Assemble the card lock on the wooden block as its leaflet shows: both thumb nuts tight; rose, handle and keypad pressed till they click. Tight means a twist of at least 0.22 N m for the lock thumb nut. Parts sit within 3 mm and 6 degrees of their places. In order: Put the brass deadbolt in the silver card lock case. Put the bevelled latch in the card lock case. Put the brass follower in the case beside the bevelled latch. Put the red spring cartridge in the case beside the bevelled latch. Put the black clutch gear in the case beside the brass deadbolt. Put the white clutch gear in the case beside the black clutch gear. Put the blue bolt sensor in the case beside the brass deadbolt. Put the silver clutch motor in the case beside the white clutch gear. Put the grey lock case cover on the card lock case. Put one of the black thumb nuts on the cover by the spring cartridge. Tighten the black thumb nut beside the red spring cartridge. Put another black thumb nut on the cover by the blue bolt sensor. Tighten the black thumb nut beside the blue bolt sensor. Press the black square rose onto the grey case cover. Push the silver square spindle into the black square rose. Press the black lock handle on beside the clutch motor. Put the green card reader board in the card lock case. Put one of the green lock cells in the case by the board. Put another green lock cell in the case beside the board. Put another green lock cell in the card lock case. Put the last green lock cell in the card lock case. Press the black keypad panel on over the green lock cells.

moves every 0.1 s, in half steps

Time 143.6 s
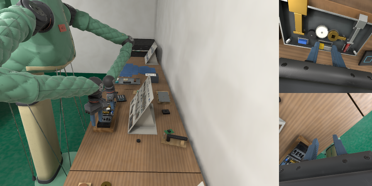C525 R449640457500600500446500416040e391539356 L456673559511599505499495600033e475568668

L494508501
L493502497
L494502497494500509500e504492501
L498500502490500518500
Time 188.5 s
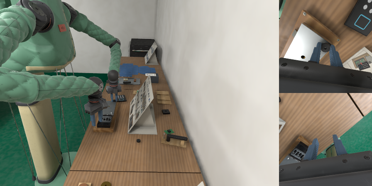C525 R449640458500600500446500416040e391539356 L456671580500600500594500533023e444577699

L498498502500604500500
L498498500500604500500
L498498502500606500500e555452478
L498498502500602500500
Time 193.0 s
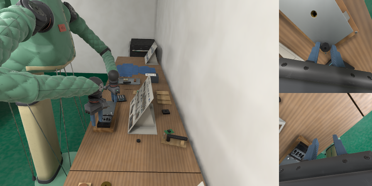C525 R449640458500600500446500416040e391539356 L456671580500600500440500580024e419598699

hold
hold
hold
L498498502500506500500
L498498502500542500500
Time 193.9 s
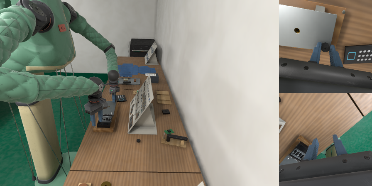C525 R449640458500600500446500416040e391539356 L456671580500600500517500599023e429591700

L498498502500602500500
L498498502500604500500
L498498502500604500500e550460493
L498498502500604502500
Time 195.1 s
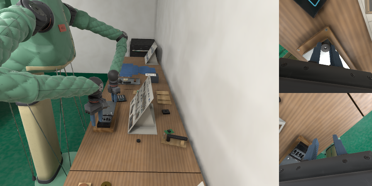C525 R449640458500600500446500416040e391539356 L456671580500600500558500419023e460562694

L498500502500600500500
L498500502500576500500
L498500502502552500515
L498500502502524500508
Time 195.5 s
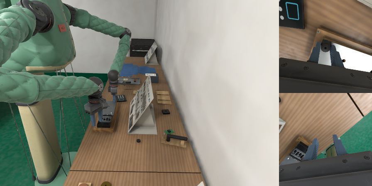C525 R449640457500600500446500416040e391539356 L456671580500600500511500401037e468554689

L498498502500508500500
hold
hold
hold
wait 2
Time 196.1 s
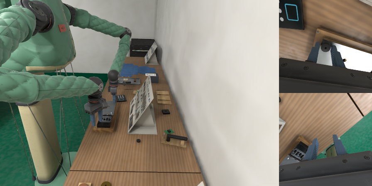C525 R449640457500600500446500416040e391539356 L456671580500600500510500400031e468554688

hold
L498498500
hold
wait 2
L498500502500484500500
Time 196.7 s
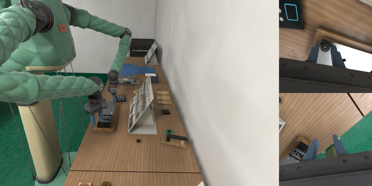C525 R449640458500600500446500416040e391539356 L456671580500600500510500400031e469554688

L499500504500464500500e488514508
L497498504500438500500
L498498502500414500500
L498500502500402500500
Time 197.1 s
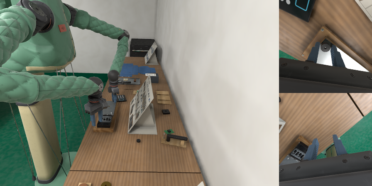C525 R449640458500600500446500416040e391539356 L456671580499600500552501414031e462560692

L498498502500400498500e455546520
L497498504500402498500
L498498502500400498500
L500500502500402498500e459542512
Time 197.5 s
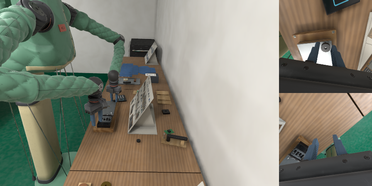C525 R449640458500600500446500416040e391539356 L456671580499600501594501466031e451571697

L500498502498404498500
L498498502498402498500
L498500502500400500500e462538505
L498500502500400500500
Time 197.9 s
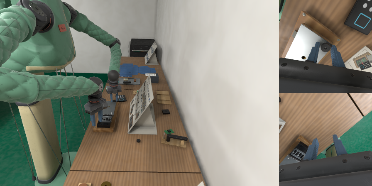C525 R449640458500600500446500416040e391539356 L456671580499600500588500548031e442579700

L498498500500402498500
L498498502500400498500e459540500
L498498502500402498500
L498498502500400500500
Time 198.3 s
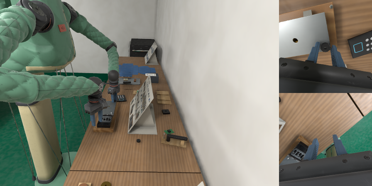C525 R449640458500600500446500416040e391539356 L456671580500600500532500595031e432588700

L498500502500400500500e460538494
L500500502500402498500
L500498500500404498500
L498498502500424500500e469528492
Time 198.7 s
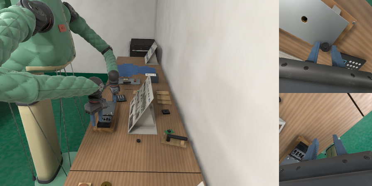C525 R449640458500600500446500416040e391539356 L456671580500600500459500591031e422596700

L498498502500450500500
L498498502500476498500
hold
hold
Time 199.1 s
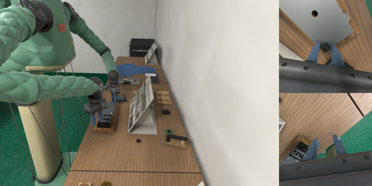C525 R449640458500600500446500416040e391539356 L456671580500600500438500579031e419599699

L500498502500500500469
hold
L498498502
hold
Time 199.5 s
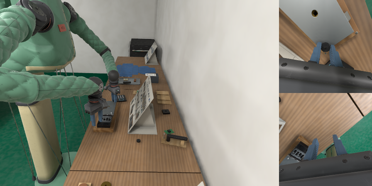C525 R449640458500600500446500416040e391539356 L456671580500600500438500579023e419599699

L498498502500508500500
L498498502500544500500
L498498502500580500500e544468504
L498498502500598500500
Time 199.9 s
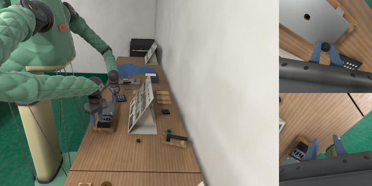C525 R449640458500600500446500416040e391539356 L456671580500600501466499594023e424595700

L498498502500600500500
L498498502500602500500e551460500
L498498502500600500500
L498498502500600502500
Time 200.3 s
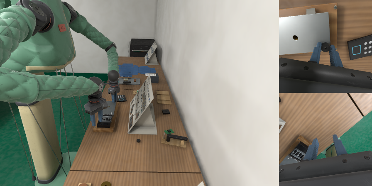C525 R449640457500600500446500416040e391539356 L456671580500600501541499591023e433587700

L498498502500604502500e550460493
L498498502500600500500
L498498502500602500500e551458491
L498498502500604500500
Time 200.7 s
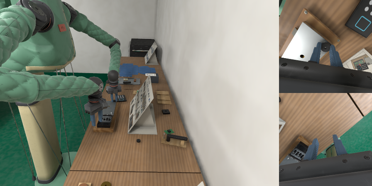C525 R449640458500600500446500416040e391539356 L456671580500600500593500537023e443578699

L498498502500602502500
L498498502500600502500e552456486
L498498502500602500500
L498498502500600500500
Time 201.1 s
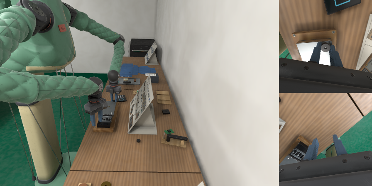C525 R449640458500600500446500416040e391539356 L456671580500600500595500469023e454569697

L500498502500600500500e554450476
L500498502500602500500
L500498502502598500500
L500498502500578500500
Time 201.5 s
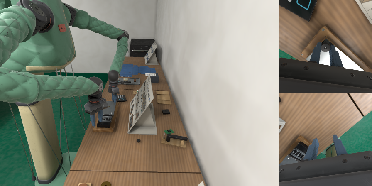C525 R449640457500600500446500416040e391539356 L456671580500600500541500409024e464558691

L500498502500552500500e533468478
L498498502500528500500
hold
hold
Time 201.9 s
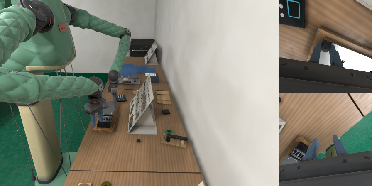C525 R449640458500600500446500416040e391539356 L456671580500600500518500402024e467555689

hold
L498498502500502500514
L498498502500502500507
hold
hold
